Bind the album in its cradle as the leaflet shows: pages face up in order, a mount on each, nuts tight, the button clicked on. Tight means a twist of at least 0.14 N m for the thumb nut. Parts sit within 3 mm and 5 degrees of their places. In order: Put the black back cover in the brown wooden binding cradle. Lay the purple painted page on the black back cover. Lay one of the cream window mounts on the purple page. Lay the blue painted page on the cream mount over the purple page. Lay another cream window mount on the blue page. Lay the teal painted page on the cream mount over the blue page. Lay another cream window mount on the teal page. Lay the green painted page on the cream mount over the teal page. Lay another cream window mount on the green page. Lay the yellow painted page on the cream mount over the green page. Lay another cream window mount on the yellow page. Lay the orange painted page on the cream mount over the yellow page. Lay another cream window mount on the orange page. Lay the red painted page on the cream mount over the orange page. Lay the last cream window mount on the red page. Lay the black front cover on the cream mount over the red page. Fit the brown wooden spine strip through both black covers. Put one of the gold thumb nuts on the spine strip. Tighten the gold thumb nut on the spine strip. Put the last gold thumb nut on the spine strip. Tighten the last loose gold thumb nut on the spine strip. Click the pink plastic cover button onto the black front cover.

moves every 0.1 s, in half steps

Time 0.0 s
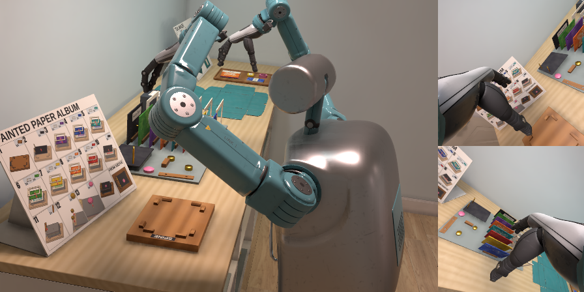C521 R521593684500600499408500538096t515488623i521606624m504606625e582601698 L474594592500600500592500462096t515512623i521394624m504394625e482587524

hold
E490495
E465482
E432465
E404451
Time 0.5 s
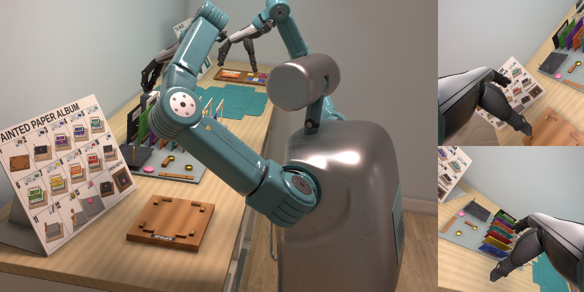C521 R521593684500600499408500538096t515488623i521606624m504606625e582601698 L474594592500600500592500462096t515512623i521394624m504394625e482587524

E390444
E395447
E419459
E452476
hold
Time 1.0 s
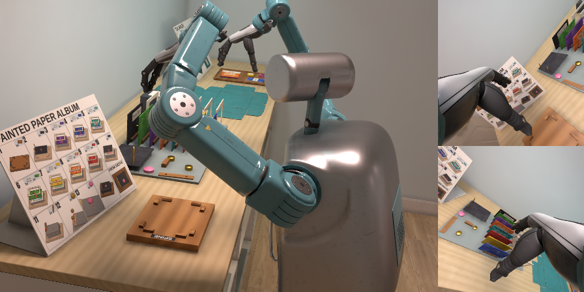C521 R521593684500600499408500538096t515488623i521606624m504606625e582601698 L474594592500600500592500462096t515512623i521394624m504394625e482587524

hold
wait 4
Ri500501500
Rt500495498i500506497m500503498
Rt497487494i500514492m500510494
Rt500481488i500523485m500518488
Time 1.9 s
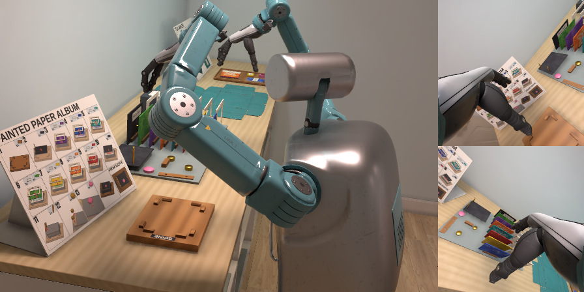C521 R521593684500600499408500538096t515484621i521608623m504609623e582601698 L474594592500600500592500462096t515512623i521394624m504394625e482587524

Rt501481486i500520485m500519487
Rt499487489i500513488
Rm500508493
Rt499497497
Rt501499498i500501499
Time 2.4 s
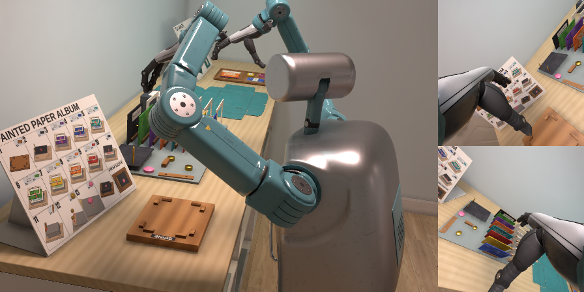C521 R521593684500600499408500538096t513464607i521630608m504629609e582601698 L474594592500600500592500462096t515512623i521394624m504394625e482587524

R496504500t501501500i500499500m500500501 L500500496
R482512495500498500500t501501501i500499501m500499501e500500500 L500502482500498500500e503494477
R464524491t501500500m500501500e503496499 L498504465500496500500e505488455
R446538488500496500500t501503502i500497502m500499500e498496499 L495506444500494500500e507486434
R435548487500494500500t501501500i500499500 L497506431500492500500e511486420
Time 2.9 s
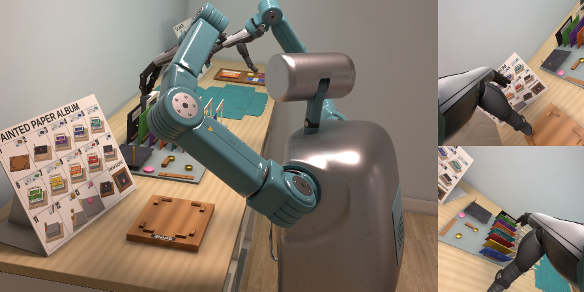C521 R514598682500600499407500537096t515465607i521628608m504630609e582600697 L474595585500600500593500464096t515512623i521394624m504394625e483585515

R429552484500494500500t500504503i500497502m500498501 L497506427500492500500e518488417
R428554483500494500500t500501501i500499501m500498502 L494506428500492500500e524490418
R429552482499494502500t500503502i500498501m500499500 L494508428500492500500e528492420
R430550482499494502500t500498499i500501500m500500501 L495508426500492500500
R429552484499494502500t500500501i500500501m500499500 L495506426501492498500
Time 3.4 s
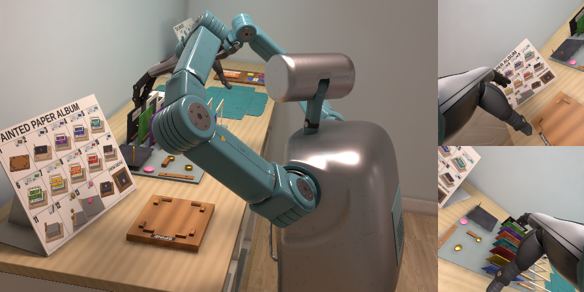C521 R495612678500600499405501531096t515468609i521626610m504628610e572604696 L473597565499600501596501471096t515512623i521394624m504394625e489583493

R428554483500494500500t500505504i500496503m500497502 L494508428499492497500
R428552483502494501500t500501501i500498501m500498502e459510488 L494508428498492499500e515520445
R430550482501494503500t500504503i500497502m500499501 L494506428498492499500
R430550482499496502500t500497498i500501499m500501500 L496504428500492500500
R427552485499496502500t500499500i500501500m501500500 L494506428500492500500
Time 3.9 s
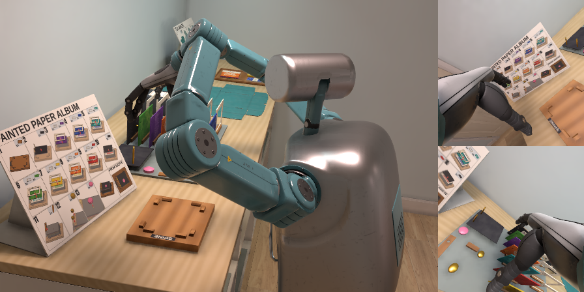C521 R477624674500600499404500527096t515470612i521624612m504626612e560608693 L471598547500600501598500478096t515512623i521394624m504394625e492590478

R427552485502494501500t500504502i500497501m500498501 L494508428498492499500
R429550484502494501500t500502502i500499502m500497503 L494508428498492499500
R429550484499494502500t500503502i500498501m500499501 L496508428500492500500e525526452
R429550484499494502500t500497498i500502499 L496508428500492500500
R429550484501494503500t500499499i500498501m500499500 L496506428500492500500e534524455
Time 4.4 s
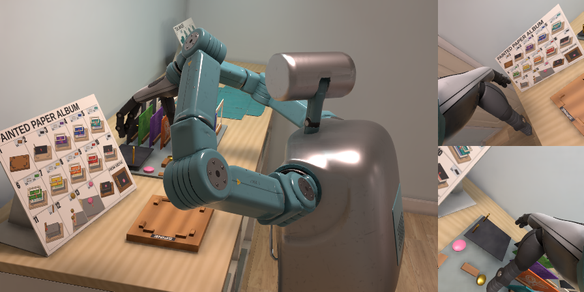C521 R456639669501600499402501521096t516472613i521622613m504624613e546613685 L470601526500600501599500486096t515512623i521394624m504394625e498598465

R431552485502494501500t500505503i500495503m500497502 L493508429498492499500e538522456
R437546488500496500500t500501501i500499501m500498502 L494506436498492499500
R448534487499496502500t500504503i500498501m500498501 L498504447499494502500e528518472
R462526492501496503500t499496498i500502499m500501500 L498504461499496502500
R473518495t499500500i500499501m500499501 L498502474e516508486
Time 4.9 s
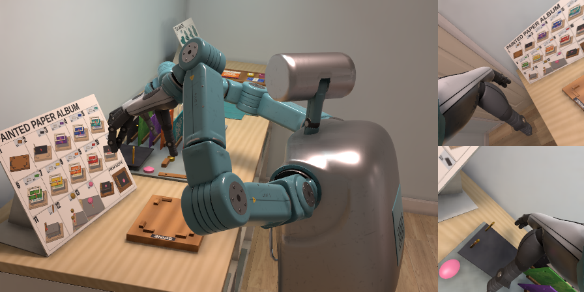C521 R441650665501600499401501517096t515474615i521620614m504622615e534618675 L469602510500600500600500492096t515512623i521394624m504394625e506604456

Rt500507504i500495503m500496502 L499500488
Rt500499499i500501499m499500500
Rt500498499i500502499m500501500
hold
R498502499t500499499
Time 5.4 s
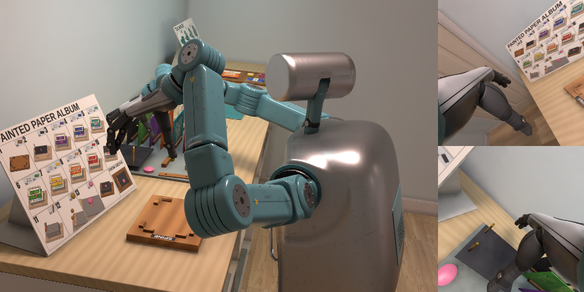C521 R439651665500600500401500517096t515472614i521621614m504622616e533618674 L469602509500600500600500492096t515512623i521394624m504394625e507604456

R498510499
R500520500
R499530502
R499536502m500499500
R499538502i500499500
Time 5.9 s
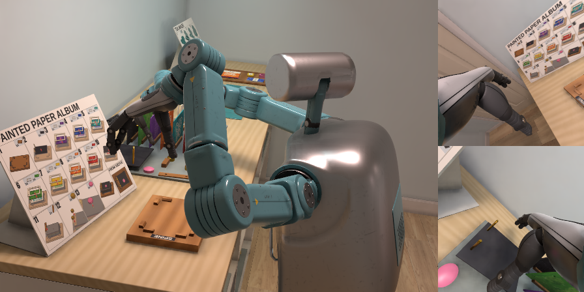C521 R439657665500600500401500516096t515473614i521621614m504622616e533621675 L469602509500600500600500492096t515512623i521394624m504394625e507604456

R499538502
R500538500
R500538500i500502499
R500534500t500504502i500499500m500499500e503510504
R500528500t500501501i500499501m500499501
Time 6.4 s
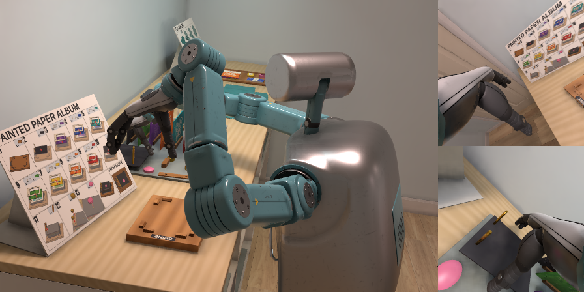C521 R439667665500600500401500516096t515473614i521621614m504621616e534626676 L469602509500600500600500492096t515512623i521394624m504394625e507604456

R499520502t500504502i500499501
R499514502t500507504i500497502m500498501
R500508500t500498499i500501500m500501500
Rt500497498i500501500m500501500
Ri500501500m500501500
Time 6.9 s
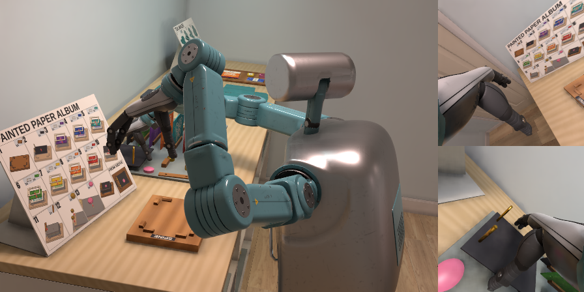C521 R439671665500600500401500516096t515477617i521619615m504620616e534627676 L469602509500600500600500492096t515512623i521394624m504394625e507604456

Rt500498499
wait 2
R500498500t500503502i500496503m500496503
R500496500i500498501m500499500
Rt500508504i500495502m500497501
Rt500502502i500496503m500496503
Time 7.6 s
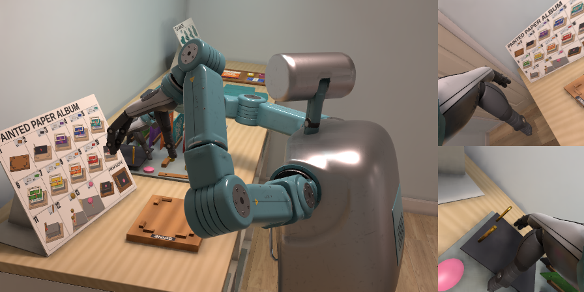C521 R439670665500600500401500517096t515477617i521617617m504619617e534627676 L469602509500600500600500492096t515512623i521394624m504394625e507604456

Rt500508504i500491506m500490506
Rt500507504i500490506m500489507
Rt500509505i500494504m500489505
Rt500497499i500498501m500495503
Rt501500499i500495502m500500499
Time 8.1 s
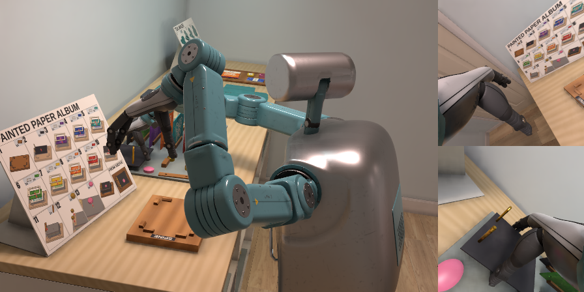C521 R439670665500600500401500516096t515482621i521610623m504608625e534627676 L469602509500600500600500492096t515512623i521394624m504394625e507604456

Rt501508501i500490503m500498499
Rt500518504i500486504m500495500
Rt500518504
Rt499518504i500484505m500491502
Ri500483505
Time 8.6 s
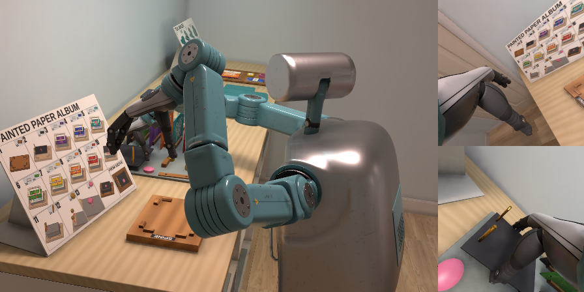C521 R439670665500600500401500517096t515484621i521609623m504608624e534627676 L469602509500600500600500492096t515512623i521394624m504394625e507604456

hold
hold
hold
R500500500
R500494500
R502486501
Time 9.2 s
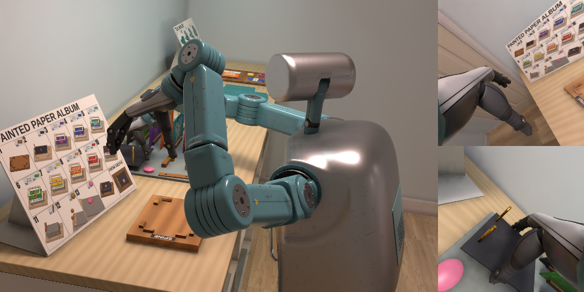C521 R439669665500600499401500517096t515484621i521608623m504608624e534627676 L469602509500600500600500492096t515512623i521394624m504394625e507604456

R503480499
R503478499
R500480500
R500482500
R500488500
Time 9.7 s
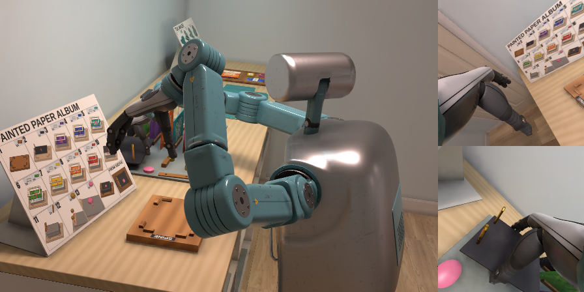C521 R439665665500600499401500517096t515484621i522608624m504608624e534625676 L469602509500600500600500492096t515512623i521394624m504394625e507604456

R500494500
hold
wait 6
Rt500518503i498484504
hold
hold
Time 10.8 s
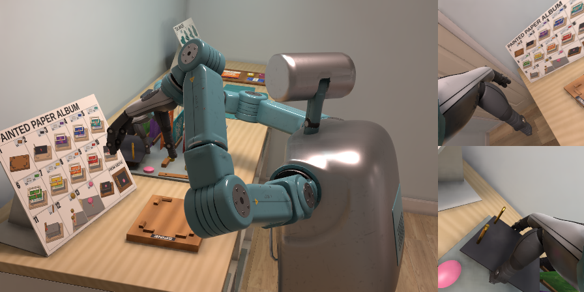C521 R439664665500600500401500516096t515485621i521608623m504608624e534624676 L469602509500600500600500492096t515512623i521394624m504394625e507604456

hold
hold
hold
R510490498
R521480495
